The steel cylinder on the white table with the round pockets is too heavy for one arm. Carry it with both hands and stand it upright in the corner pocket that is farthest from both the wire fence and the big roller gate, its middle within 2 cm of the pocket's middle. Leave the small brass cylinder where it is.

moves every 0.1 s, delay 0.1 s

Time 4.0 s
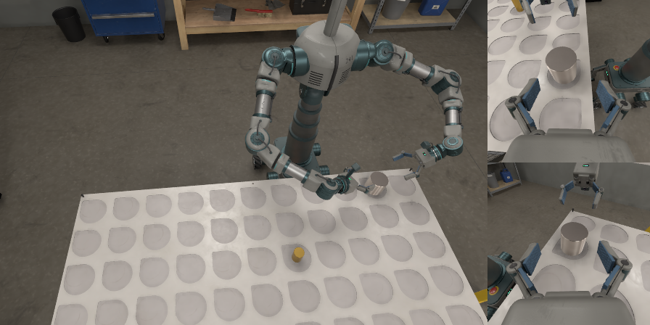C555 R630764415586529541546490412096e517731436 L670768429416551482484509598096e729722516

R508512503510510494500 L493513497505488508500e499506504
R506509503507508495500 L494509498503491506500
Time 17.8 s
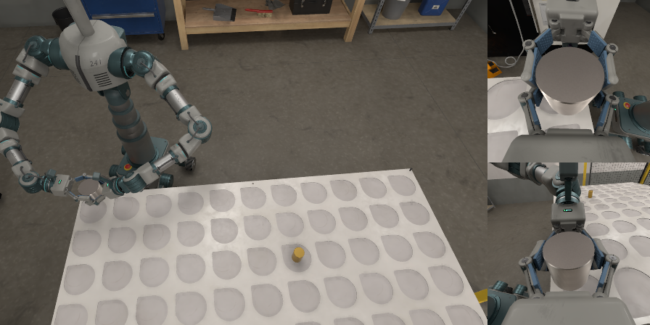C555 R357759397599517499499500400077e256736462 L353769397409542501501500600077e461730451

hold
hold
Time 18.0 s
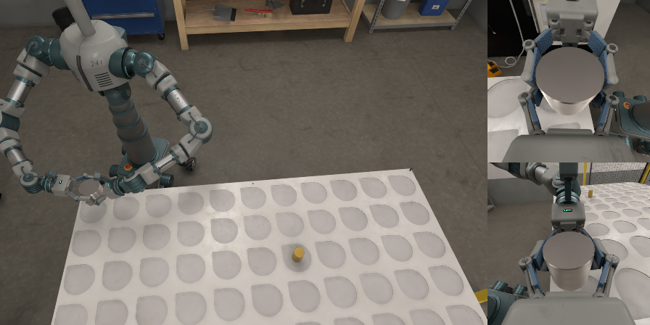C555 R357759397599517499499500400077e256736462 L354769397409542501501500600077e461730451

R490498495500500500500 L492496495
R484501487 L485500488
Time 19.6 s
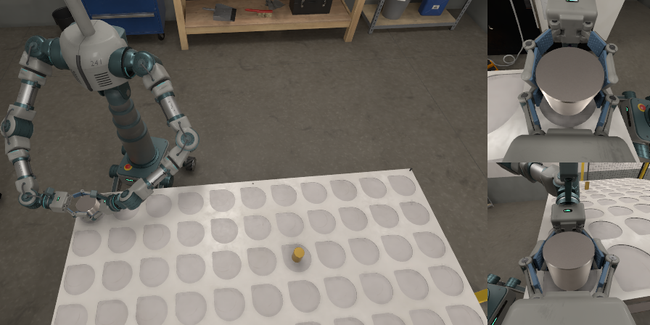C555 R349777389599516499498500400079e267743461 L345786389409542501501500600080e446742447

hold
hold
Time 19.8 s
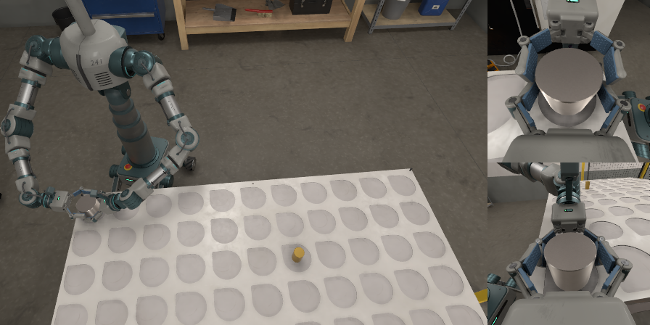C555 R349777389599516499499500400096e267742461 L346787389409542501501500600096e446742447

hold
R494496502 L506496502
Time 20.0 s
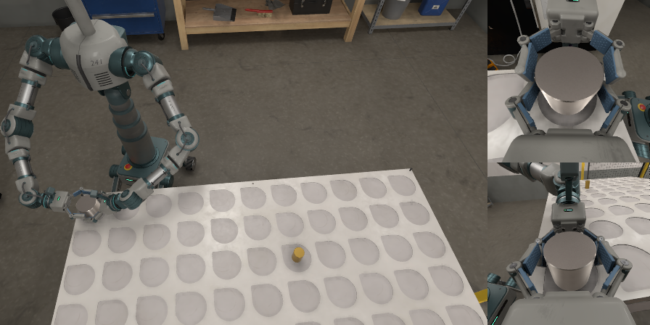C555 R349778389599517499498500400096e267742461 L346787389409542501501500600096e446742447

R483494501 L517489502
R470489500 L527480502
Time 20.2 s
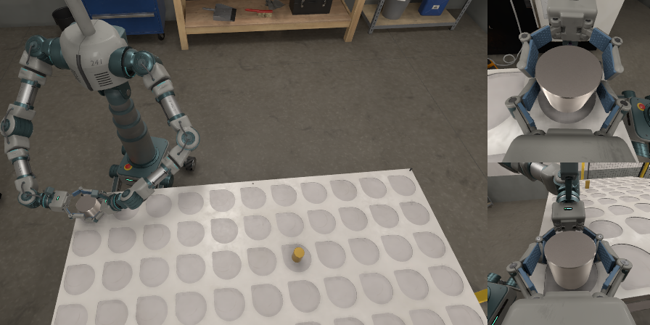C555 R346777389599517498498500400096e265742462 L349785389409542501501500600096e449741448

R460483500 L534471502e526481507
R457475501 L537463502e528476508
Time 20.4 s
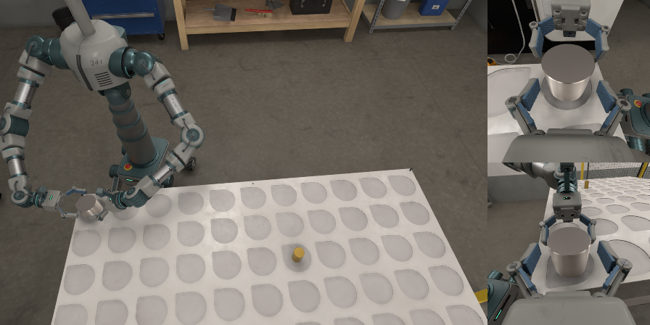C555 R338774389599517498498500400096e259740463 L357780389410543501501500600096e455737450

R459468502 L535458502
R467467502 L529460501
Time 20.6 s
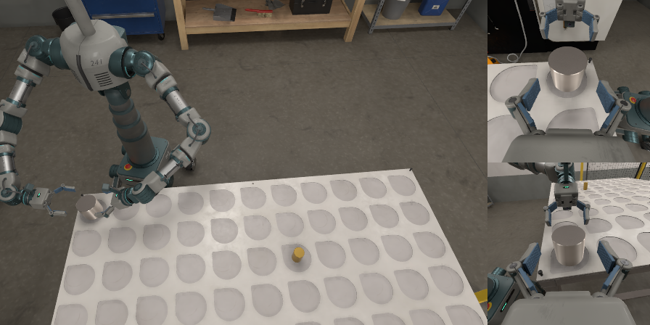C555 R329768389599517498498500400096e252737465 L364771390410543501501500600096e461731452

R476471502 L521467500
R486479501 L513477500
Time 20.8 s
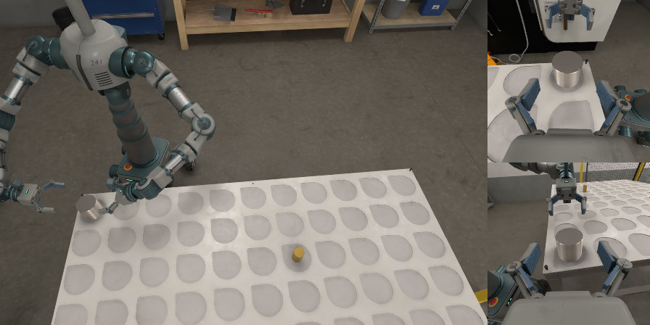C555 R324763389599517498498500400096e249736465 L369766389410543501501500600096e464729453

R494490501 L505489501
L500496501
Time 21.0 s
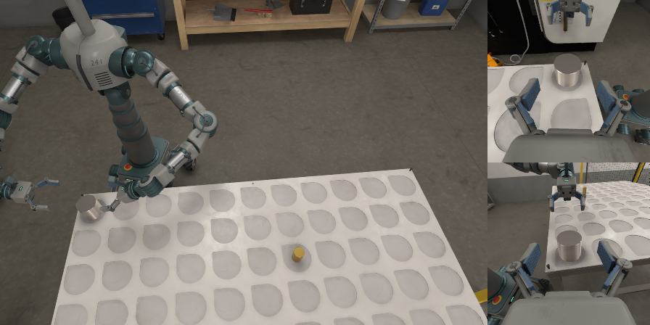C555 R322760389599517498498500400096e247733466 L371762389410543501501500600096e466727454

hold
hold
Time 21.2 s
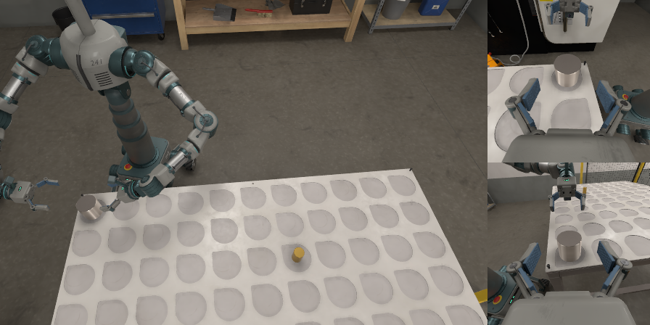C555 R322760389599517498498500400096e246733466 L371762389409542501501500600096e466727454

hold
hold
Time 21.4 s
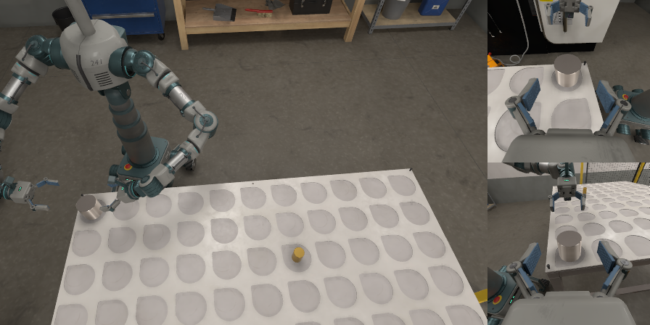C555 R322759389599517499498500400096e247733466 L371762389409542501501500600096e466727454

hold
hold
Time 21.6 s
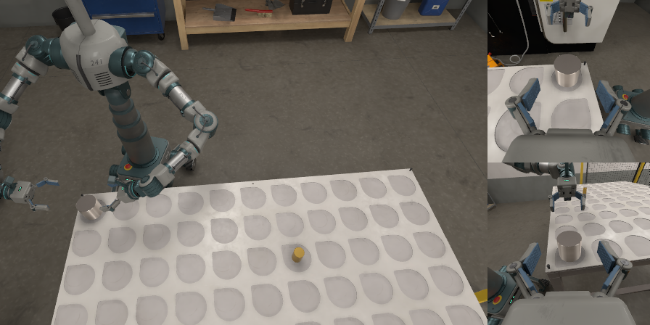C555 R322759389599517499498500400096e247733466 L371762389409542501501500600096e466727454

hold
hold
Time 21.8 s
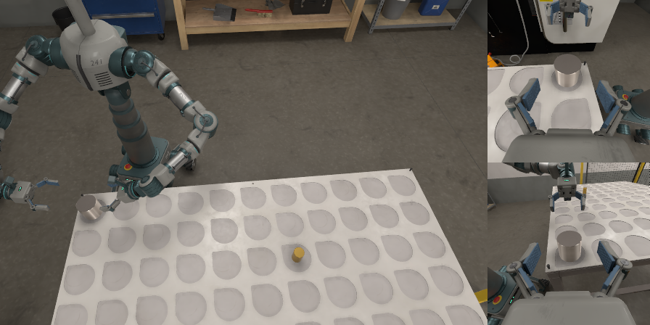C555 R322759389599517499498500400096e247733466 L371762389409542501501500600096e466727454

hold
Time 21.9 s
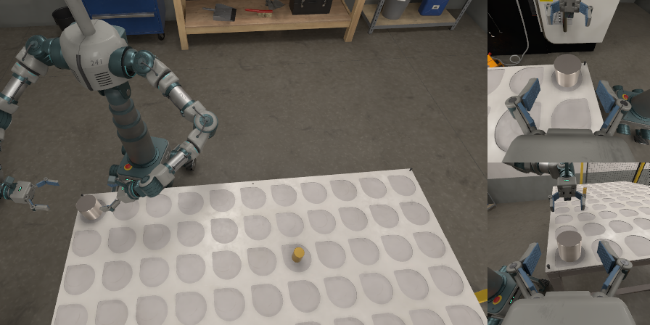C555 R322759389599517499498500400096e247733466 L371762389409542501501500600096e466727454

hold
hold
hold
hold
hold
hold
hold
hold
hold
hold
hold
hold
hold
hold
hold
hold
hold
hold
hold
hold
hold
hold
hold
hold
hold
hold
hold
hold
R499498502
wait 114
done
